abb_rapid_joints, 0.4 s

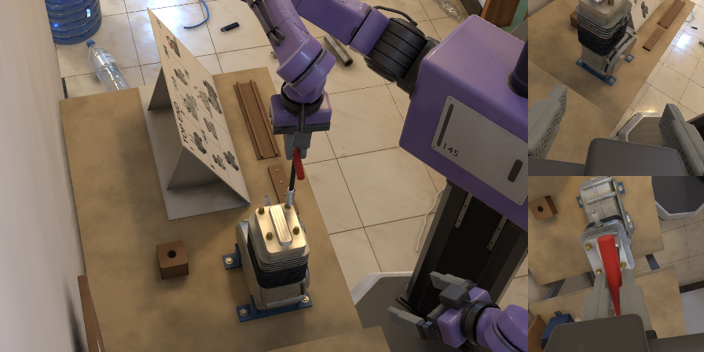R joints 141 70 69 128 75 126 -37, 354 -248 459, 0 0 -100, -76 65 0, 13. L joints 107 65 70 124 -27 -53 -47, 395 63 365, -10 -80 -59, -99 13 0, 94. Torso joints 822. Base. Camera 1100 268 1592, -47 -37 -80, -66 75 5
T_ROB_R: MoveAbsJ [140.7,69.8,69.0,127.7,75.0,126.5,-36.6], vmax, fine, tool0;
T_ROB_R: g_MoveTo 12.8;
T_ROB_L: MoveAbsJ [106.8,64.7,70.4,124.3,-27.0,-53.3,-47.1], vmax, fine, tool0;
T_ROB_L: g_MoveTo 94.0;
Set_torso [821.6];
Set_base [0.0,0.0,0.0];

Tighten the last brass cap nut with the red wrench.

T_ROB_R: MoveAbsJ [143.0,69.2,66.3,127.0,75.9,125.5,-76.7], vmax, fine, tool0;
T_ROB_R: g_MoveTo 5.2;
